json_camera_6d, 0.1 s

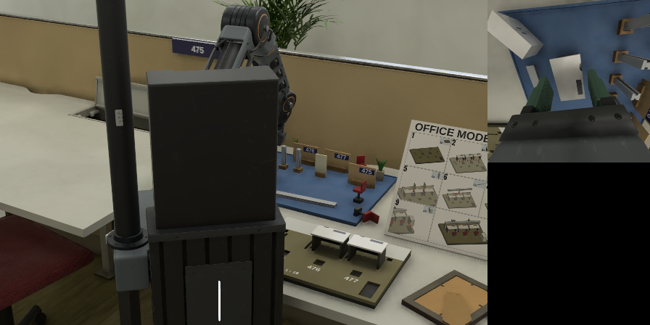R 54 -22 1926, -25 84 47, 40 -35 84, 60. Base. Camera 812, 0 -92 -39
{"arm": {"position": [0.054, -0.022, 1.926], "rotation": [-0.879, -0.404, 0.252, 0.405, -0.354, 0.843], "gripper": 0.060}, "base": [0.000, 0.000, 0.000]}

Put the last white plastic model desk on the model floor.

{"arm": {"position": [0.054, -0.012, 1.929], "rotation": [-0.880, -0.404, 0.251, 0.404, -0.355, 0.843], "gripper": 0.060}, "base": [0.000, 0.000, 0.000]}
